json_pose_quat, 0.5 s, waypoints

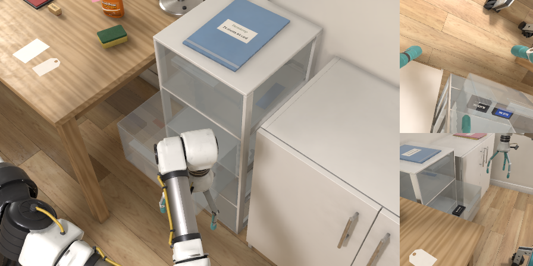R 518 -275 739, -3 11 -99, -2 99 11, 150, tips 0 -81 200, 71 41 200, -71 41 200. Camera 127 -829 1909, 38 49 -78, 77 -64 -3
{"arm": {"position": [0.518, -0.275, 0.739], "rotation": [0.016, 0.010, -0.998, -0.054], "gripper": 0.150, "thumb": [0.000, -0.081, 0.200], "index": [0.071, 0.041, 0.200], "middle": [-0.071, 0.041, 0.200]}}

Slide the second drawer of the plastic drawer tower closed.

{"arm": {"position": [0.487, -0.214, 0.621], "rotation": [0.021, 0.024, -0.971, -0.239], "gripper": 0.109, "thumb": [0.000, -0.059, 0.200], "index": [0.052, 0.030, 0.200], "middle": [-0.052, 0.030, 0.200]}}
